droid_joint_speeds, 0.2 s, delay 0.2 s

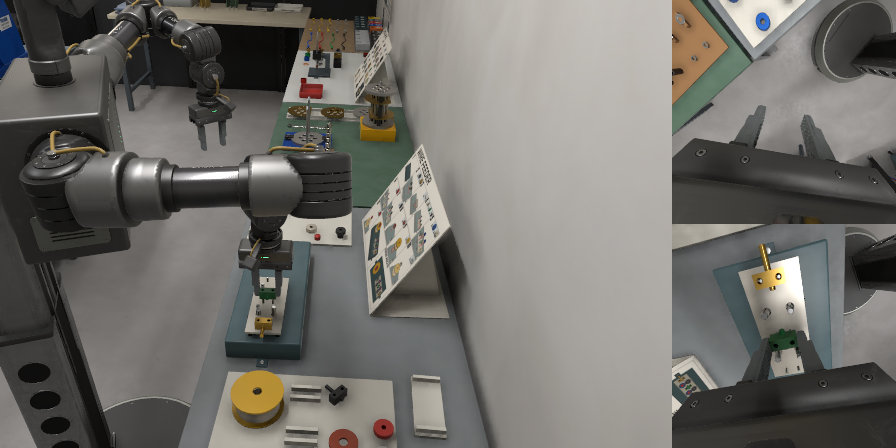R joints 95 22 -114 127 -69 -9 -58, 389 -161 956, 0 0 -100, -94 34 0, 35. L joints 122 66 -122 136 -79 7 88, 360 401 1063, 0 0 -100, -94 -34 0, 50. Torso joints 822. Camera 212 -1030 1705, 30 78 -54, 94 -33 4

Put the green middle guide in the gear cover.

[0.00, 0.00, 0.00, -0.01, 0.00, 0.00, 0.00, 0.73, 0.00, 0.00, 0.00, -0.01, 0.00, 0.00, -0.01, 0.54, 0.000]
